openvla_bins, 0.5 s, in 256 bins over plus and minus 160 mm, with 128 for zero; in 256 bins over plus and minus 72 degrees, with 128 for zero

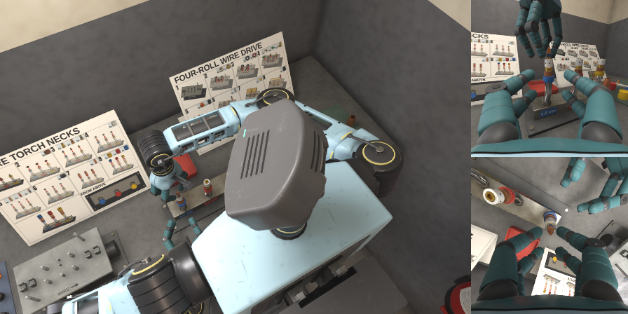R -182 91 995, 2 50 87, -54 73 -41, 19, tips 18 -18 131, 19 18 131, -19 17 131, -19 -17 131. L -153 192 1001, -11 -95 30, 99 -11 4, 42, tips 19 29 131, 19 -30 132, -19 -29 131, -19 29 131. Base. Camera 1079, -2 -50 -86

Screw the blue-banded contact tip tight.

128 137 121 127 95 69 43 128 128 128 128 128 128 128 128 128 128 128 128 128 128 128 128 128 128 96 128 128 128 128 128 128 128 128 128 128 128 128 128 128 128
